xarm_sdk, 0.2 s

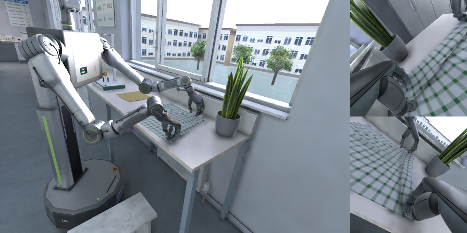R 676 -170 874, 0 0 -100, 74 67 0, 0, tips 11 55 145, 25 56 148, 5 69 150, -15 57 145, -33 60 130. L 826 184 898, 5 5 -100, -75 67 -1, 44, tips 18 -25 148, 25 -86 149, 5 -87 149, -15 -87 145, -33 -90 130. Camera 738 -1000 1380, -4 91 -41, 99 8 9
right.set_servo_cartesian([675.5, -169.9, 873.7, -179.8, -0.1, 132.2])
right.set_gripper_position(0)
right.move_thumb(10.8, 55.5, 145.4)
right.move_index(24.9, 56.2, 148.3)
right.move_middle(4.9, 69.2, 149.7)
right.move_ring(-15.4, 57.2, 144.6)
right.move_little(-33.1, 59.9, 130.0)
left.set_servo_cartesian([825.8, 184.0, 898.1, -179.6, 4.0, -131.7])
left.set_gripper_position(330)
left.move_thumb(18.0, -24.6, 148.2)
left.move_index(24.7, -86.5, 149.0)
left.move_middle(4.6, -86.8, 148.8)
left.move_ring(-15.0, -87.5, 144.6)
left.move_little(-33.0, -89.7, 129.7)

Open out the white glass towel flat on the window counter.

right.set_servo_cartesian([675.7, -170.0, 872.9, -179.8, -0.1, 132.2])
right.move_thumb(22.2, 89.0, 127.1)
right.move_index(22.6, 35.9, 137.9)
right.move_middle(5.6, 55.7, 143.9)
right.move_little(-32.6, 60.1, 130.0)
left.set_servo_cartesian([849.1, 172.8, 913.9, -176.0, 2.8, -127.7])
left.set_gripper_position(331)
left.move_thumb(17.8, -24.7, 148.2)
left.move_index(24.8, -86.3, 148.9)
left.move_middle(4.6, -87.0, 148.9)
left.move_ring(-15.3, -87.5, 144.9)
left.move_little(-32.8, -89.3, 129.5)
